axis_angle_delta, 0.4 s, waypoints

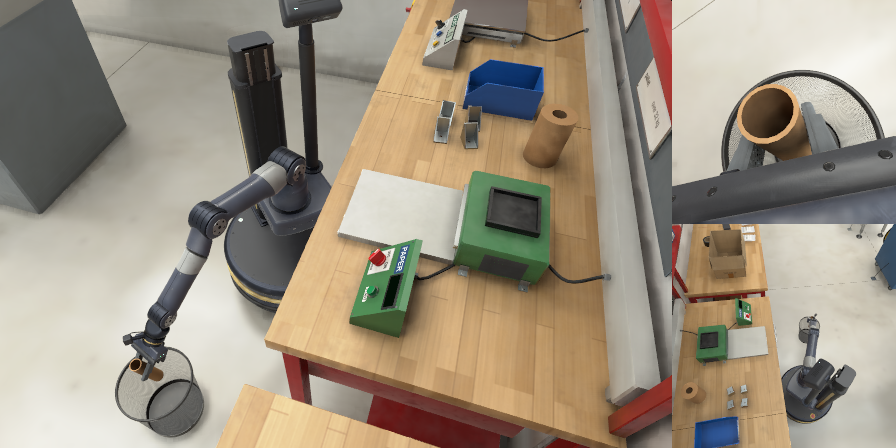R 400 -695 391, 30 -61 -73, -90 -44 -1, 39. Camera 1186 -395 1831, -56 30 -77, 46 89 1

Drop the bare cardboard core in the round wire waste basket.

position: 0.0 0.0 -0.1; gripper: 7.9
